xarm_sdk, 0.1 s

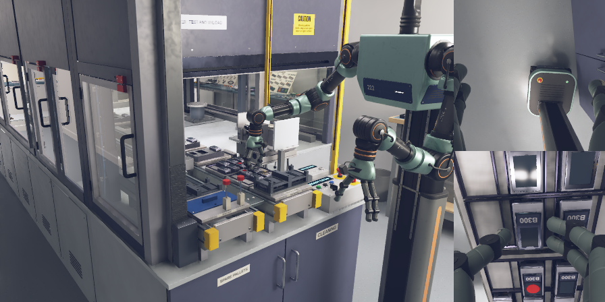R 383 -512 201, 0 -1 -100, 96 27 0, 38, tips 0 -28 146, 12 27 146, -12 27 147. L 427 230 310, 13 1 -99, 2 -100 0, 126, tips 0 75 145, 12 -74 147, -12 -74 147. Base. Camera 1183 1061 798, -37 -88 -29, -92 39 0
right.set_servo_cartesian([383.3, -512.0, 201.3, 179.9, 0.4, 105.5])
right.set_gripper_position(256)
right.move_thumb(0.0, -28.3, 145.8)
right.move_index(11.5, 26.7, 146.4)
right.move_middle(-11.5, 26.7, 146.5)
left.set_servo_cartesian([427.0, 229.8, 309.7, -179.8, -7.4, 0.9])
left.set_gripper_position(850)
left.move_thumb(0.0, 75.1, 145.4)
left.move_index(11.5, -74.1, 146.5)
left.move_middle(-11.5, -74.1, 146.5)
base.move(0.0, 0.0, 0.0)

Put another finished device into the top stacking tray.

right.set_servo_cartesian([382.2, -512.6, 190.3, 180.3, 0.1, 105.5])
right.set_gripper_position(253)
right.move_index(11.5, 26.8, 146.4)
right.move_middle(-11.5, 26.8, 146.5)
left.set_servo_cartesian([427.3, 229.7, 309.7, -179.8, -7.5, 0.9])
